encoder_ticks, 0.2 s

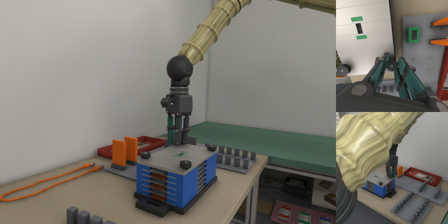R joints 117 17 30 97 -58 -42 -1, 764 -118 947, -1 0 -100, 78 -62 0, 24. Torso joints 772. Base. Camera 596 612 1130, 27 -96 -13, -96 -27 3
3384,2243,2394,3154,1388,1572,2039,24,772,0,0,2048

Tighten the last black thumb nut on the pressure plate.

3384,2245,2394,3154,1387,1573,2035,20,773,0,0,2048
